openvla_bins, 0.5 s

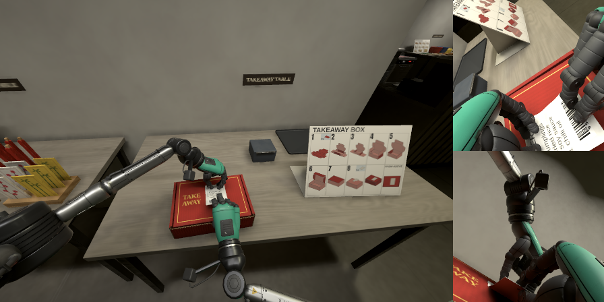R -31 172 533, -15 -15 98, -5 -99 -16, 0, tips 15 40 124, 24 51 125, 7 52 125, -10 43 56, -22 41 51. L -43 133 609, -3 78 62, -96 14 -23, 11, tips 15 -33 125, 24 -60 125, 7 -60 125, -10 -40 66, -21 -39 59. Base. Head -5 35. Camera 1367, 1 -78 -63

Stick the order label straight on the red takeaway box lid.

129 131 123 128 128 128 37 128 121 128 128 135 128 128 135 128 128 126 131 128 126 130 128 128 128 128 128 128 35 128 128 128 128 128 128 127 127 129 128 128 128 128 128 128 128 128 128 128 128
